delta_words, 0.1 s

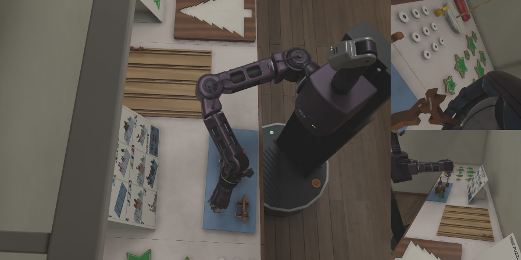R 76 1343 253, -39 92 0, -8 -3 -100, 4, tips 12 31 104, 20 47 105, 5 47 105, -9 36 47, -18 35 43. Base. Camera 1485, 0 93 37, 100 0 0

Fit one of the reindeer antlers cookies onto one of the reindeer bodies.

R right 1 down 6 away 1 tipnear 1 close 4t501510497i499495498m500496498r500500500l500500500 B500500500
